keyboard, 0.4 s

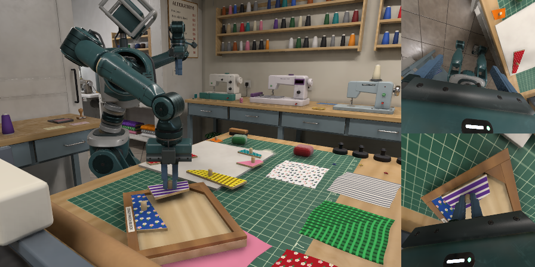R -82 300 677, -2 100 9, 100 2 5, 13. L -109 30 1410, 0 100 0, 18 0 -98, 110. Base. Camera 1201, 0 24 97, 100 1 0

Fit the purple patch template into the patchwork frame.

R> f6 x13
